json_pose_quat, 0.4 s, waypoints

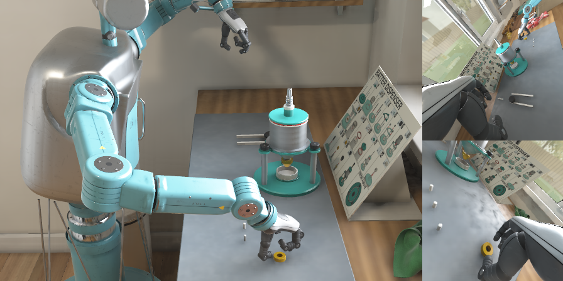R 547 -425 22, 0 0 -100, 86 50 0, 23, tips 17 20 107, 17 73 108, 7 44 74. L 449 290 271, 0 0 -100, -76 65 0, 25, tips 17 -19 107, 16 -74 108, 6 -44 74. Base. Camera 448 -1522 865, -4 89 -45, 100 3 -3
{"right": {"position": [0.547, -0.425, 0.022], "rotation": [0.001, -0.498, -0.867, 0.000], "gripper": 0.023, "thumb": [0.017, 0.020, 0.107], "index": [0.017, 0.073, 0.108], "middle": [0.007, 0.044, 0.074]}, "left": {"position": [0.449, 0.290, 0.271], "rotation": [0.001, -0.421, 0.907, 0.002], "gripper": 0.025, "thumb": [0.017, -0.019, 0.107], "index": [0.016, -0.074, 0.108], "middle": [0.006, -0.044, 0.074]}, "base": [0.000, 0.000, 0.000]}

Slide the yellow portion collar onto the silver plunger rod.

{"right": {"position": [0.547, -0.426, 0.006], "rotation": [0.000, -0.498, -0.867, 0.000], "gripper": 0.024, "thumb": [0.017, 0.021, 0.107], "index": [0.017, 0.072, 0.108]}, "left": {"middle": [0.006, -0.044, 0.073]}}
